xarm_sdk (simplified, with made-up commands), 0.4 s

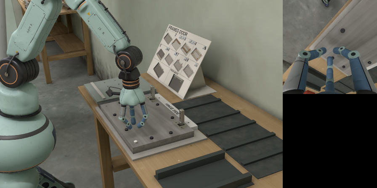R 315 -298 79, 0 -1 -100, 97 25 0, 22, tips 0 -19 147, 16 9 146, -16 10 146. Base. Camera -71 -1340 699, 34 84 -41, 92 -40 -5
arm.set_servo_cartesian([315.0, -297.8, 78.6, -179.9, 0.5, 104.8])
arm.set_gripper_position(132)
arm.move_thumb(0.0, -19.3, 146.6)
arm.move_index(16.3, 9.2, 146.3)
arm.move_middle(-16.4, 9.6, 146.0)
base.move(0.0, 0.0, 0.0)

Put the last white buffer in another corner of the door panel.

arm.set_servo_cartesian([334.3, -237.5, 86.7, -179.9, 0.4, 104.7])
arm.set_gripper_position(150)
arm.move_thumb(0.0, -20.1, 146.7)
arm.move_index(17.8, 10.1, 146.5)
arm.move_middle(-18.1, 10.7, 146.2)
base.move(0.0, -0.1, 0.0)
